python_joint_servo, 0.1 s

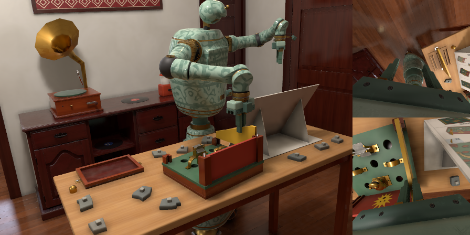R joints 75 76 -76 92 115 -99 -113, 443 -492 157, 1 0 -100, 38 93 0, 9. L joints 94 69 -68 120 151 -137 -54, 390 322 323, 0 0 -100, 37 -93 0, 62. Torso joints 338. Base. Camera 835 -1567 555, -52 81 -29, 85 52 -6
right.servo_j([1.307, 1.334, -1.334, 1.604, 2.002, -1.721, -1.964])
right.gripper.move(0.009)
left.servo_j([1.641, 1.199, -1.188, 2.100, 2.632, -2.386, -0.935])
left.gripper.move(0.062)
torso.move(0.338)
base.move(0.000, 0.000, 0.000)

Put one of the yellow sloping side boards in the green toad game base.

right.servo_j([1.305, 1.334, -1.333, 1.597, 2.012, -1.720, -1.973])
right.gripper.move(0.000)
